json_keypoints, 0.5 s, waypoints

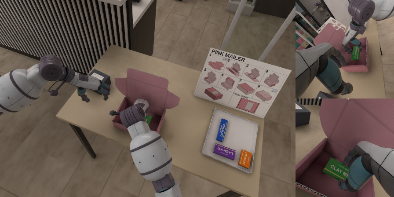R 748 -4 74, 3 -1 -100, 100 5 3, 50, tips 21 21 153, 29 92 155, 6 92 155. L 691 203 200, 5 -7 -100, -55 83 -9, 66, tips 21 -15 153, 30 -101 154, 6 -101 155. Base. Camera 290 -219 993, 52 20 -83, 40 -92 3
{"right": {"points": [744.8, -3.1, 193.5, 712.8, -5.7, 72.7, 782.9, -2.1, 74.4], "thumb": [21.0, 21.5, 152.8], "index": [29.4, 92.0, 154.8], "middle": [5.7, 92.2, 154.6]}, "left": {"points": [685.8, 211.5, 319.3, 667.5, 238.4, 196.0, 715.1, 167.1, 203.4], "thumb": [21.0, -14.6, 153.3], "index": [30.0, -100.9, 154.3], "middle": [5.6, -101.4, 154.7]}, "base": [0.0, 0.0, 0.000]}

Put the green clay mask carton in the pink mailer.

{"right": {"points": [743.9, -3.6, 142.0, 719.8, -4.6, 21.2, 775.1, -1.9, 22.9], "thumb": [21.0, 38.5, 150.8], "index": [29.2, 81.7, 153.2], "middle": [6.0, 86.6, 153.1]}, "left": {"points": [685.8, 211.1, 320.1, 667.6, 237.9, 196.8, 715.2, 166.6, 204.3], "thumb": [21.0, -14.5, 153.3], "index": [30.0, -101.0, 154.4], "middle": [5.1, -101.6, 154.6]}, "base": [0.0, -0.1, 0.000]}
